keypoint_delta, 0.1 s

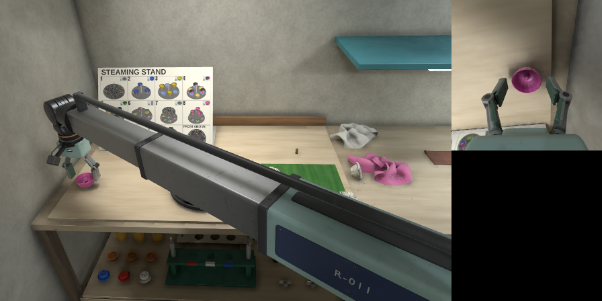R -459 608 806, 0 100 0, -99 0 16, 73. Base. Camera 1456, -1 55 84, 100 3 0

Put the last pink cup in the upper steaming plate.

R500509500 B500500500
